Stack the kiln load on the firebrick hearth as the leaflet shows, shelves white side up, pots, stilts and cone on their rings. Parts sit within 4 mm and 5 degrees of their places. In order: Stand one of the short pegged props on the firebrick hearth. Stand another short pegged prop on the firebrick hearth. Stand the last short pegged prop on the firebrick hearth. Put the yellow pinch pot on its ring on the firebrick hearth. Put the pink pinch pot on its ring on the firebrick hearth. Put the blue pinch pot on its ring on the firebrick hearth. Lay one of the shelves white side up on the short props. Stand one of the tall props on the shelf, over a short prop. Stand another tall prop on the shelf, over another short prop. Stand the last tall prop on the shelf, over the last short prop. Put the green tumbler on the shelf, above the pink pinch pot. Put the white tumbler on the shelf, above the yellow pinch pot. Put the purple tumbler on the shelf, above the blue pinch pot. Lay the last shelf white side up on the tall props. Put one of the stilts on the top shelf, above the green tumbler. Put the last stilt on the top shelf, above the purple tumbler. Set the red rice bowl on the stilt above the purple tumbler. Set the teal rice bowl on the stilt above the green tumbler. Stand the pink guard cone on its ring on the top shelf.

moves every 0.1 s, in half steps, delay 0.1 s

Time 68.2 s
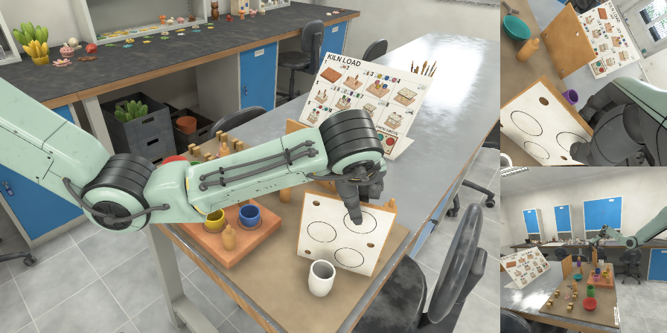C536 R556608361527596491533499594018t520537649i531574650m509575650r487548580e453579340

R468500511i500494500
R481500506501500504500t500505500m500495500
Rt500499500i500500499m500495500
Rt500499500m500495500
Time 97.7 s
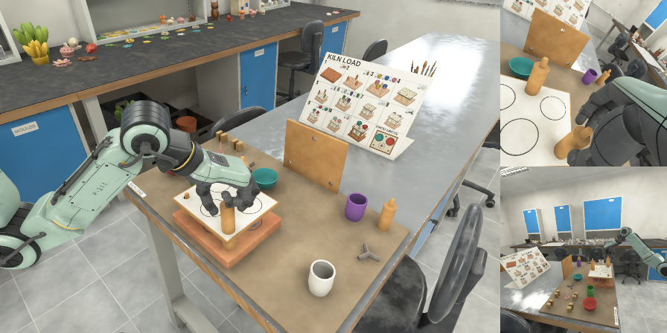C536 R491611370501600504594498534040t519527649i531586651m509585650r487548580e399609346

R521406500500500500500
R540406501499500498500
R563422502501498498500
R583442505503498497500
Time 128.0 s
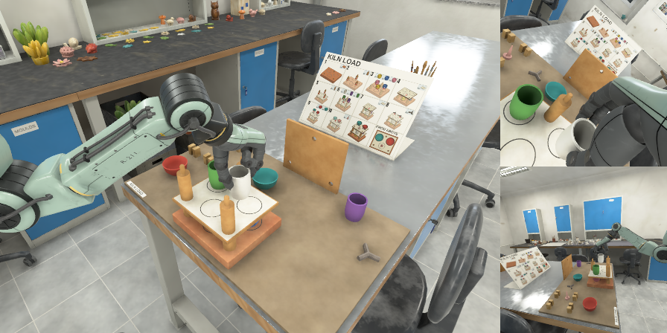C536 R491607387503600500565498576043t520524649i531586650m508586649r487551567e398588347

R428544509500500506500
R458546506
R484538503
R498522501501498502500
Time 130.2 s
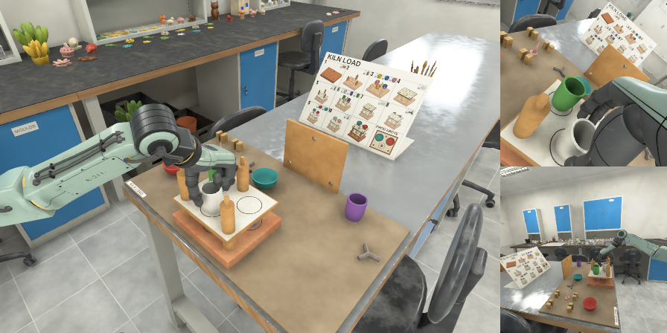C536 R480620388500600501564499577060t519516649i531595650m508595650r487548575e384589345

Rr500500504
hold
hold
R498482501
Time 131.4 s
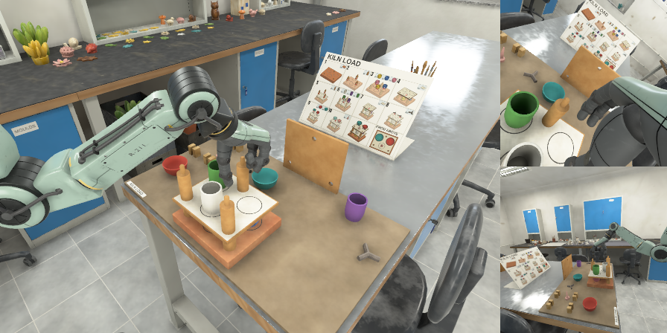C536 R501606389499600500571501571060t519516649i531595650m508596650r487548579e405586349

R607502508503520495500
R605512509504524493500
R603522511505528490500
R601530510505532488500
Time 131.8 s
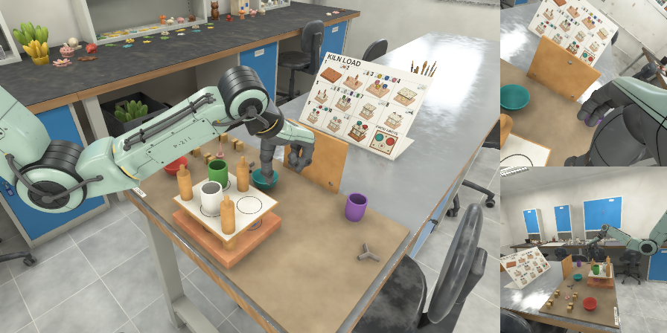C536 R528608392502600503583497556061t519516649i531595650m508596650r487548579e425578353

R600534508505534488500
R599534504504536486500
R597534503504536486500
R588536503504532486500
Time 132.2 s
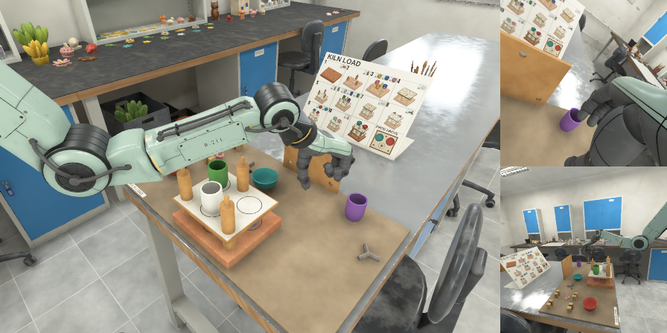C536 R551615393510599504594490532061t519516649i531595650m508596650r487548579e435572357

R578540502502528487500
R554542499499520490500
R527538500500510492500
R507526502
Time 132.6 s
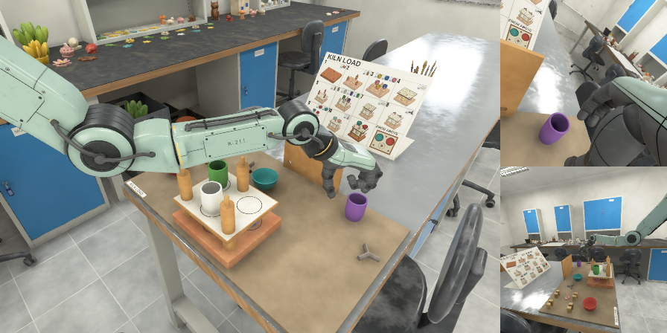C536 R564624393516599503597484518061t519516649i531595650m508596650r487548579e443566360

R498510501
R498502501499502498500
R498502501
hold
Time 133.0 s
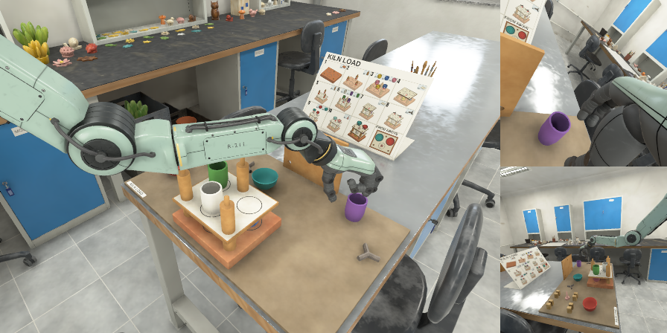C536 R564625393517598503597483517061t519516649i531595650m508596650r487548579e443566360

hold
hold
B503500500
B512500500
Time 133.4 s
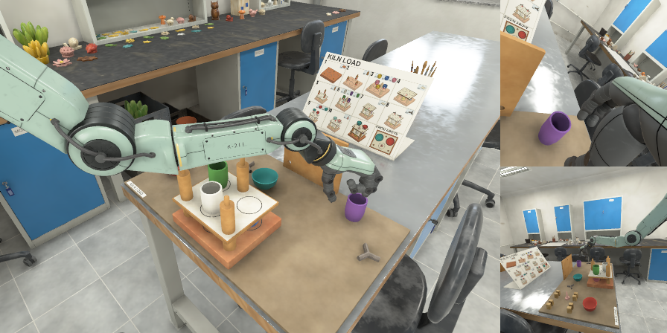C536 R564625393517598503597482517061t519516649i531595650m508596650r487548579e442566360

B525500500
B533500500
B532500500
B522500500
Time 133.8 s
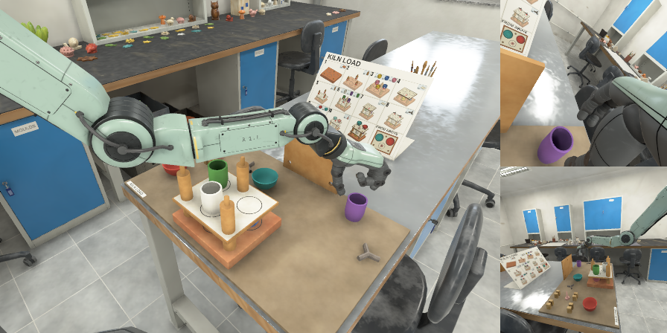C536 R572625400517598503597482517061t519516649i531595650m508596650r487548579e449566366

hold
hold
hold
hold
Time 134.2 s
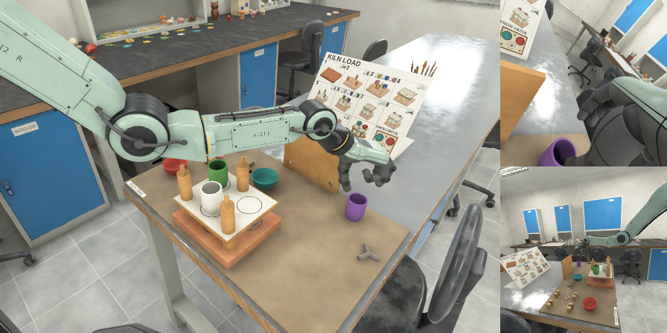C536 R575625402517598503597482517061t519516649i531595650m508596650r487548579e454566370

hold
hold
hold
hold
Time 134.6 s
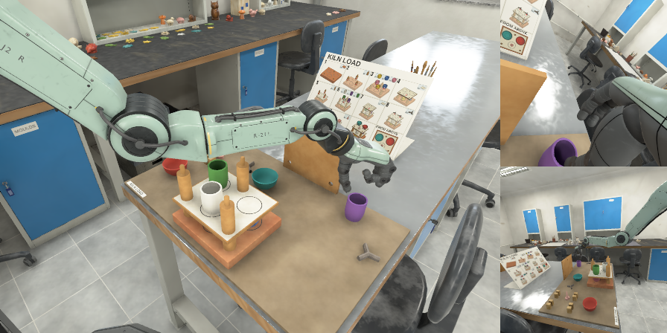C536 R576626403517598503597483517061t519516649i531595650m508596650r487548579e454566370

hold
hold
R500486500496498501500
R493466496492496502500
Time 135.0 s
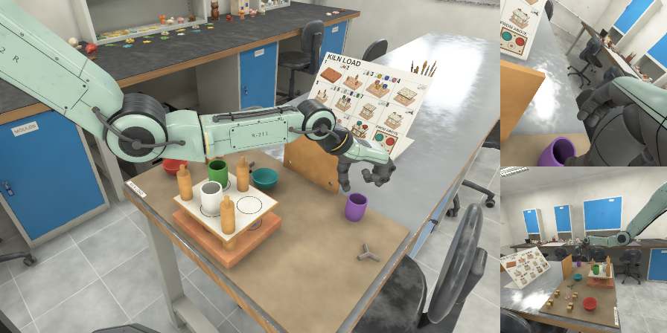C536 R575624402517599502597483517061t519516649i531595650m508596650r487548579e453567370

R474448497488494501500
R457446504488496503500
R467494524499504502500
R494550535509510502500
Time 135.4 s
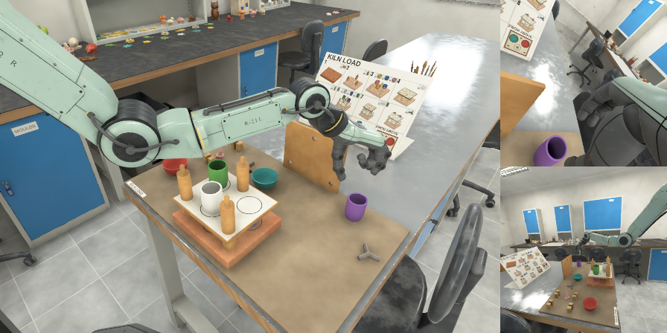C536 R569614403516599497597485520061t519516649i531595650m508596650r487548579e450569370

R523576514511506501500
R542570481508500498500
R536552473505498496500
R516534483
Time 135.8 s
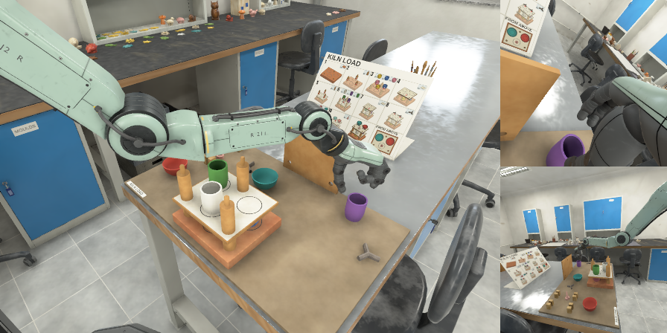C536 R575631404516599502597484517061t519516649i531595650m508596650r487548579e455565370

R504516493
hold
hold
hold
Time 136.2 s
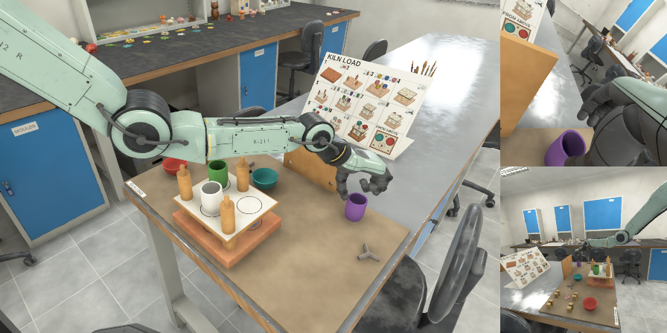C536 R575633403517599503597483517061t519516649i531595650m508596650r487548579e455565370

hold
hold
R498510501
R498520501
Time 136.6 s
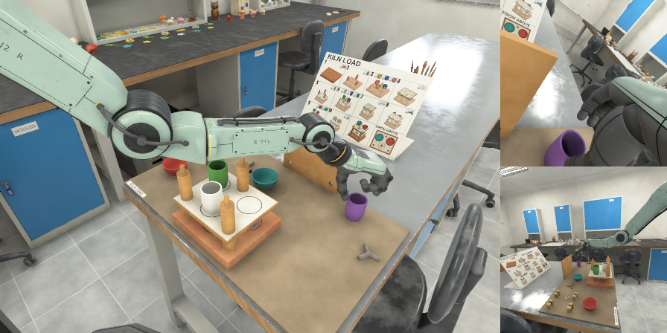C536 R575633403517599503597483517061t519516649i531595650m508596650r487548579e455565370

R499530498
R501534498501500498500t500502500i500498500m500498500
R499530498t500505500i500494500m500495500
R499522498500500500500t500505500
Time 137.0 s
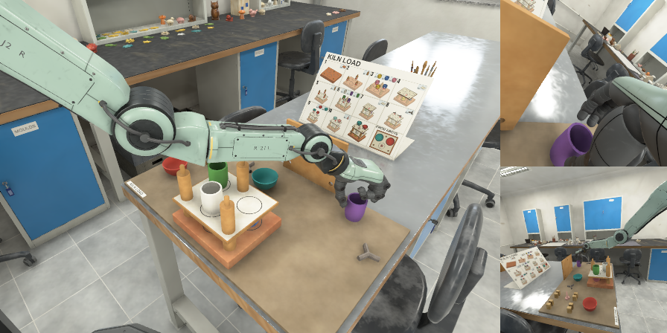C536 R575640402518598503597482517059t519517649i531595650m508595650r487548579e457563370

Rt500505500i500494500m500495500
R500502500t500504500i500493500m500495500
Rt500499500i500494500m500495500
Ri499497499m500495500
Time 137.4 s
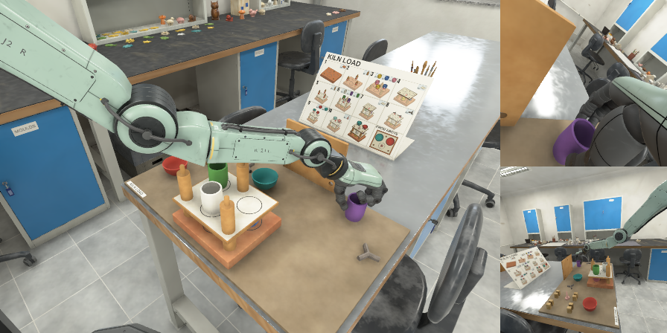C536 R575642402517598503597482517048t519521649i531587650m508589650r487548579e458562371

Ri499499499m500495500
Rm500495500
Rt500502500m500501500
Rt500507499i500498500m500500499r500500499
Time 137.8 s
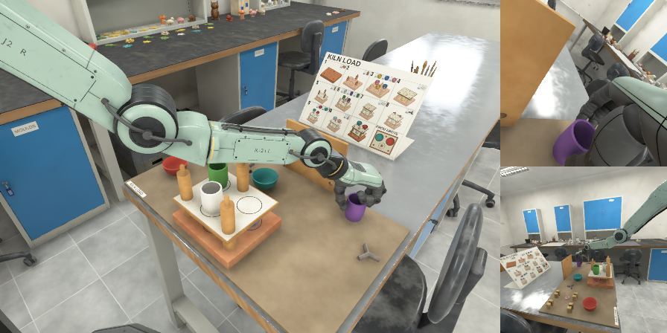C536 R575642402518598503597482517047t519519649i531586650m508584650r487548579e458562371

R498498501t501511499i500496500m500498499r500500497
R500482500t501512498i500495499m500495498r500500496
R500462500t501510499i499494499
R487454500499506502500t501511499i499493499m500493499r500500497
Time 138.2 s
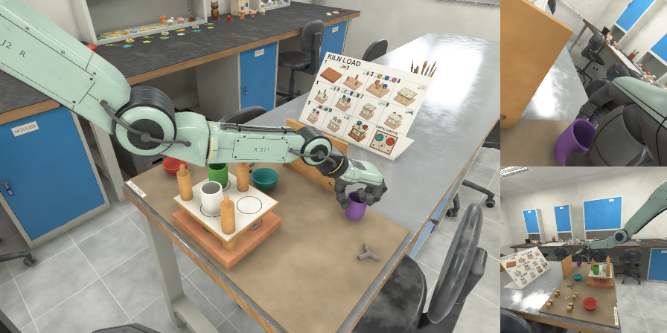C536 R575639402518598503597482517044t519522649i531585650m508585649r487548576e457563370

R468456499497512505500r500500497
R458454498497516503500m500494499r500500497
R442458494495520506500r500501497
R427462492494526508500r500501497
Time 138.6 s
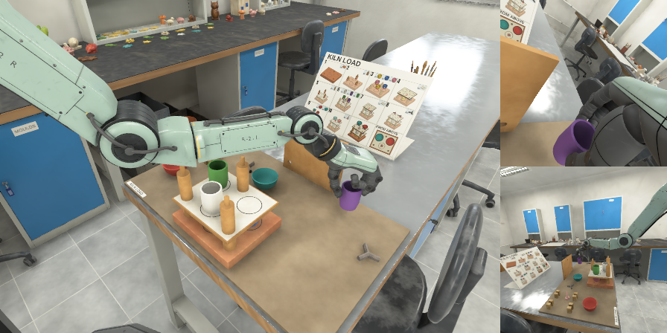C536 R566628401515599499599485505044t519521649i531584650m509584650r487548572e446572370

R416462491494528508500
R409462489495528506500r500501497
R406460486495526504500
R406456486496524499500
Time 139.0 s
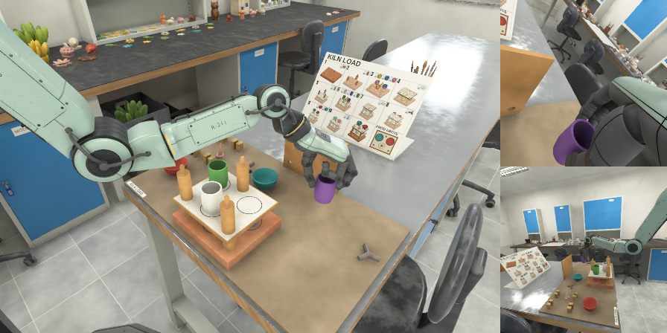C536 R549621399511599494598488487044t519521649i531584650m509584650r487550569e435578370

R404456484499522496500r500502499
R403462483501520496500
R401474481501522496500
R397490482501524496500
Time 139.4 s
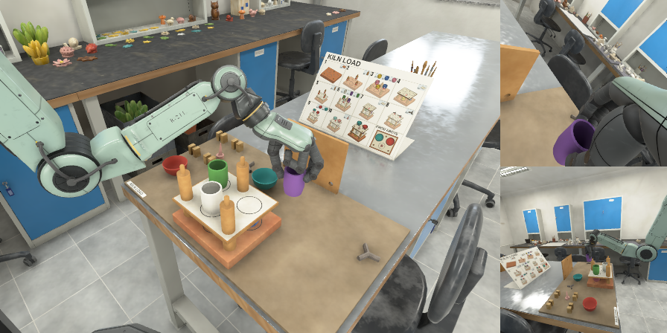C536 R525611395515599492594483469044t519521649i531584650m509584650r487552568e414586366

R399506484501526498500
R408516485502526499500
R428524490502520499500
R457530494501512502500
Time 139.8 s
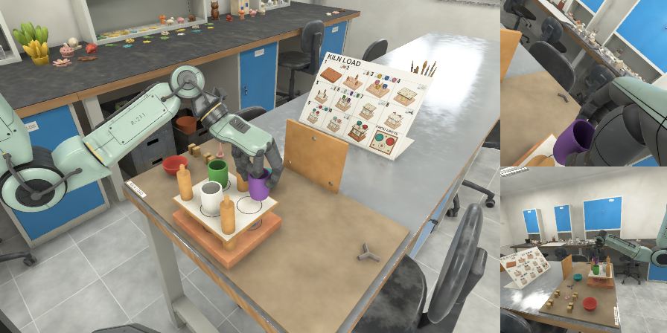C536 R507613392516598492587482454044t519521649i531584650m509584650r487552568e403588361

R480524497501506502500
hold
R501502502499500502500
hold
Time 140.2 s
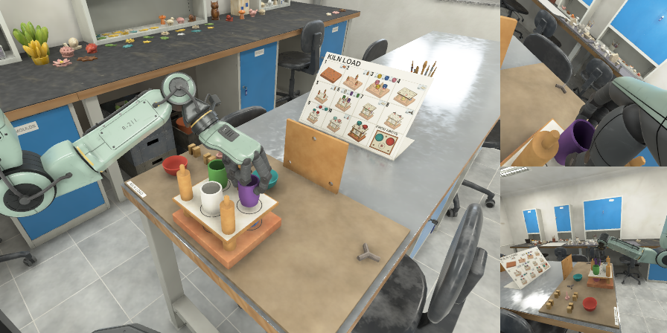C536 R503616391515598491585482450044t519521649i531584650m509584650r487552568e399589359

hold
R499502498502500501500
R501508498505500503500
R501514498
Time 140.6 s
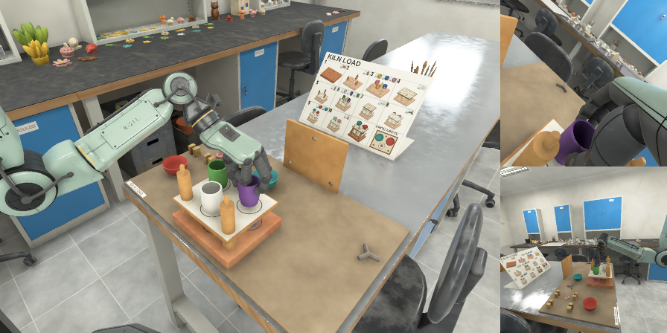C536 R503617391514599493585484450044t519521649i531584650m509584650r487552568e399589359

R501516498502500501500m499496499
R502512499t500505499i500498499m500498499
R500504500t500499500i500501500m501500500
Rm501501500
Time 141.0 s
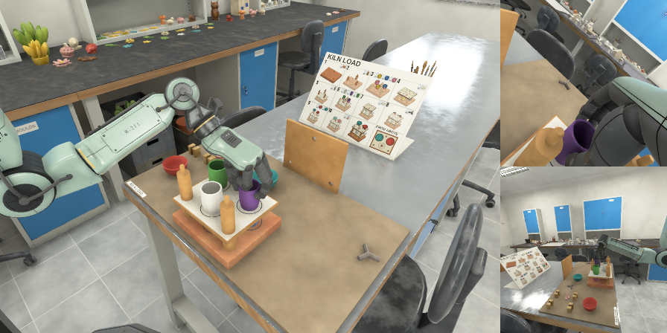C536 R503620391513599494585485450046t519520649i531585650m509584650r487552568e398589358

Ri500501500m500501500
Rt500499500i500501500m500501500
Rt500499500i500502500m500502500
Rt500495500i500506500m500506500r500499501
Rt500494500i500509500m500509500r500498505
Rt500497500m499508500r500499506
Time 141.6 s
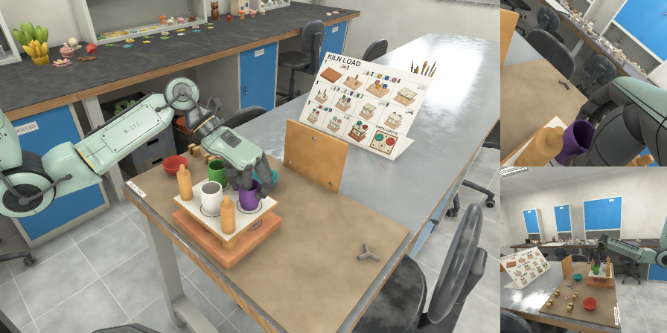C536 R503620391514599494585485450054t519516649i531589650m509589650r487551568e398589358

Rt500501500r500499506
Rt500503500r500499506
Rr500498505
Rr500499504
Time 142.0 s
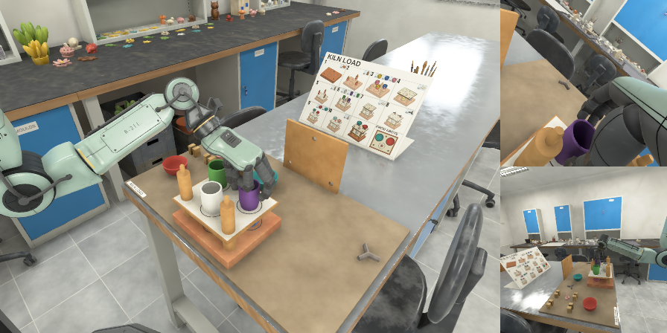C536 R503620391514599494585485450060t519516649i531595650m508595650r487549576e398589358

hold
hold
R500482500r500500501
R500462500t500502500i500498500m500498500
